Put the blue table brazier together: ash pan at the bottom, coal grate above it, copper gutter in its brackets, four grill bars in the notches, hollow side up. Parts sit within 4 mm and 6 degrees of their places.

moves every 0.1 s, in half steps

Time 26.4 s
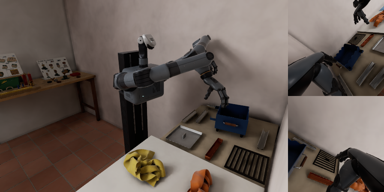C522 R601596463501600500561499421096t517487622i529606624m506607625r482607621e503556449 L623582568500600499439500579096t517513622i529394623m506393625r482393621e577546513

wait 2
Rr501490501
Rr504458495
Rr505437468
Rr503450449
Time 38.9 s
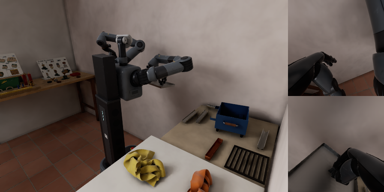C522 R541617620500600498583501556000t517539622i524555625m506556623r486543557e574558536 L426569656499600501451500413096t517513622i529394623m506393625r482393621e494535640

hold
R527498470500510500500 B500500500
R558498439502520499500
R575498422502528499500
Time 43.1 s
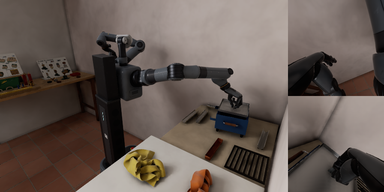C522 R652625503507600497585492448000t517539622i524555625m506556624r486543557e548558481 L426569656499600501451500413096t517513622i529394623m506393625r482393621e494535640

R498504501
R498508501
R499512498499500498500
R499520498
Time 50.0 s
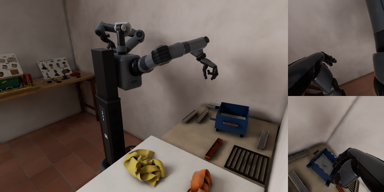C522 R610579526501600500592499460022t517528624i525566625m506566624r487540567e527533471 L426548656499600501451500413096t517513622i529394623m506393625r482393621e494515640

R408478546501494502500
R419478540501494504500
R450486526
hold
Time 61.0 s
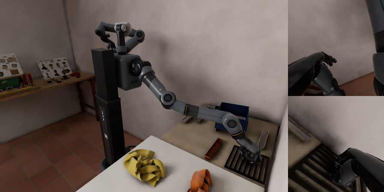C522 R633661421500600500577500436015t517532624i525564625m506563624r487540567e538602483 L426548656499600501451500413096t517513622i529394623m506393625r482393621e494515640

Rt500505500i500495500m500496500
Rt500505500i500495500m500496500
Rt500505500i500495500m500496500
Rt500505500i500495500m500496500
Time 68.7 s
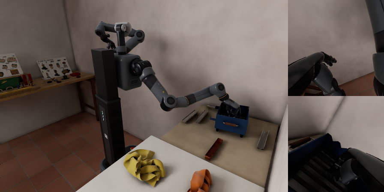C522 R651644503504600498587495451007t517536624i525559625m506559625r486542557e540612496 L426548656499600501451500413096t517513622i529394623m506393625r482393621e494515640

R500482500t500497500i500503500m500503500
R500466500m500502500e507488491
R500446500t500498500i500500501m500500501r500499504
R497426499i500499500m500499500r500499505
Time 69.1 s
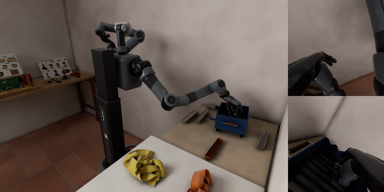C522 R651639503504600498587495451012t517533624i525562625m506562624r487542557e541610494 L426548656499600501451500413096t517513622i529394623m506393625r482393621e494515640

R484424485499500498500r500499505
R459444460496500495500r500499505
R439470440495500491500r500499505
R428486429494502490500
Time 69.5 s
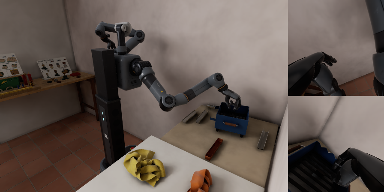C522 R643625496508600496587491451012t517533623i525561625m506561624r487540565e535610488 L426548656499600501451500413096t517513622i529394623m506393625r482393621e494515640

R425496428494504490500e411514457
R426504430492506490500
R427514432492508490500
R427526432494510490500
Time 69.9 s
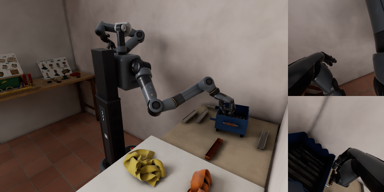C522 R628625481516598490584481449012t517533623i525561625m506561624r487540567e515613481 L426548656499600501451500413096t517513622i529394623m506393625r482393621e494515640

R428536433495510491500
R431544437493510492500e408508499
R434550440493512494500e412506506
R437554441495512493500e420506514
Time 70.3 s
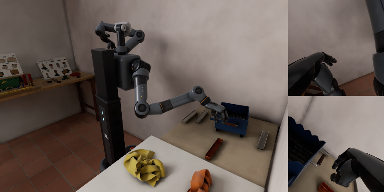C522 R613634467521596484578473443012t517533623i525561625m506561624r487540567e495615481 L426548656499600501451500413096t517513622i529394623m506393625r482393621e494515640

R439560442495510493500
R442564443495508493500
R447562450495508493500
R454556458496506495500
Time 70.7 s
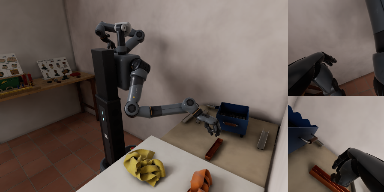C522 R600647455525595480573468439012t517533623i525561625m506561624r487540567e480617487 L426548656499600501451500413096t517513622i529394623m506393625r482393621e494515640

R470540471497504497500
R486520486
hold
hold
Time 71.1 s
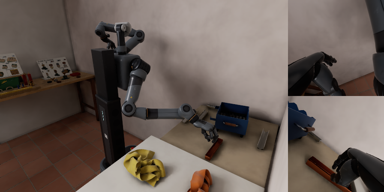C522 R596652451526594478571466439012t517533623i525561625m506561624r487540567e477618489 L426548656499600501451500413096t517513622i529394623m506393625r482393621e494515640

hold
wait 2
R502500499
R504502499
hold
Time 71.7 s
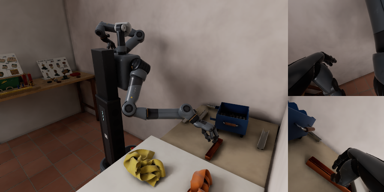C522 R596652451526594478571466439012t517533623i525561625m506561624r487540567e477618489 L426548656499600501451500413096t517513622i529394623m506393625r482393621e494515640

R500500500
hold
R497502499
R495510491500502500500e497498497
R494520483e497498499
R496528484e502504506
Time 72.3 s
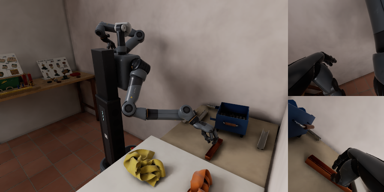C522 R596654450526594478571466438012t517533623i525561625m506561624r487540567e477618489 L426548656499600501451500413096t517513622i529394623m506393625r482393621e494515640

R501532491e504508511
R503532497e506510510
R504528499e508508510
R502520499e505506507
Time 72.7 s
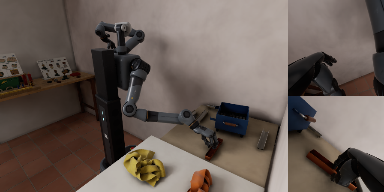C522 R596661448526594478571466438012t517533623i525561625m506561624r487540567e478620491 L426548656499600501451500413096t517513622i529394623m506393625r482393621e494515640

R502512499e503504503
Re503504501
Rt500499501
R501506497
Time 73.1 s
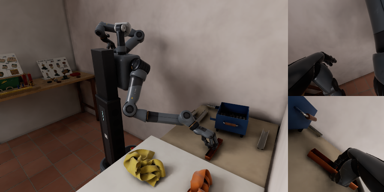C522 R596662448526594478571466438011t517534623i525561625m506561624r487540567e478620491 L425548656500600501451500413096t517513622i529394623m506393625r482393621e494515640

Rt500498501
Rt500501500i500497500m500498500
R504510500t500504500i500495500m500495500
R509512501i500495500
Rt500503500i499494500m500495500
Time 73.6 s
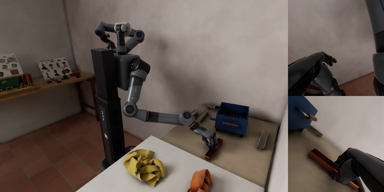C522 R597662448526594478571466438002t516538623i524557625m506557625r487540567e479620492 L425548656500600501451500413096t517513622i529394623m506393625r482393621e494515640

Rt501498501i499494500m500495500
Rt501504499i500497499m500497499
Rt503517493i499491495m500492495r500500498
Rt505529486i499486493m500488492r500500497
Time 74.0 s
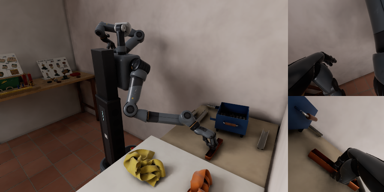C522 R597662448526594478571466438000t516539623i524555625m506555625r487540566e479621492 L425548656500600501451500413096t517513622i529394623m506393625r482393621e494515640

Rt505530484i499484492m500486491
Rt505529485i499483492m500485491r500500497
Rt505528486m500485492r500500497
R502502499r500500497
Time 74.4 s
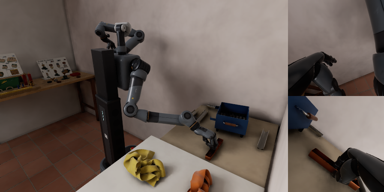C522 R597663448526594478571466438000t516541622i524555624m506555624r487540563e479621492 L426548656500600501451500413096t517513622i529394623m506393625r482393621e494515640

R500496500r500500497
R499482503
R497466503r500501497
R493450505
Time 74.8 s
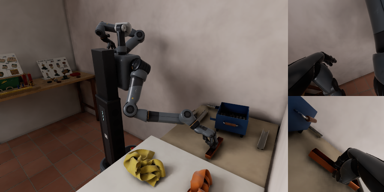C522 R597659449526594478571466438000t516541622i524555624m506555624r487541559e479620491 L426548656499600501451500413096t517513622i529394623m506393625r482393621e494515640

R491446505
R495464504r500501499
hold
hold
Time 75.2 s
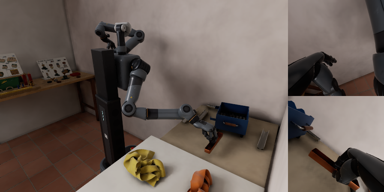C522 R596652449526594478571466438000t516541622i524555624m506555624r487542557e477618489 L426548656499600501451500413096t517513622i529394623m506393625r482393621e494515640

R500500500
R501492504
R504462516497498499500e501488487
R509430529497496499500
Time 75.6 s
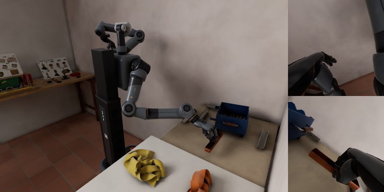C522 R596649451526594477571465439000t516541622i524555624m506554624r487542557e477617488 L426548656499600501451500413096t517513622i529394623m506393625r482393621e494515640

R511412541499492498500
R512410547499488498500
R509416558497484497500
R510426571498482494500e502486482
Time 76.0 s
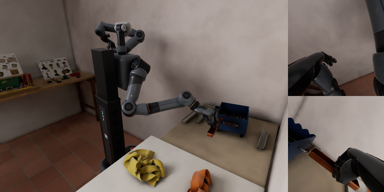C522 R599631461530593478575463445000t516541622i524555624m506554624r487542557e478613483 L426548656499600501451500413096t517513622i529394623m506393625r482393621e494515640

R515442584498488494500e516500492
R520458591498498494500e538518505
R530464596498502494500e559528514
R538464593499504496500e576528514
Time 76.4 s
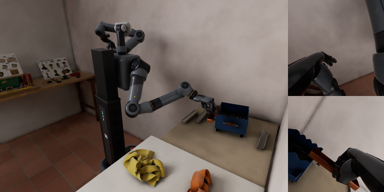C522 R602622477534591478576459449000t516541622i524555624m506554624r487542557e485616484 L426548656499600501451500413096t517513622i529394623m506393625r482393621e494515640

R541462589499502496500e584522513
R542464589e587518514
R542476589499496498500e582514518
R544492588499492496500e572512522
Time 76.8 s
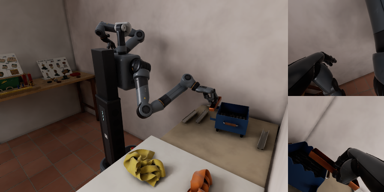C522 R613614499537590477574457449000t516541622i524555624m506554624r487542557e503620487 L426548656499600501451500413096t517513622i529394623m506393625r482393621e494514640

R543522584499492496500e552512523
R536550576499492498500
R527572560499492498500
R520582546
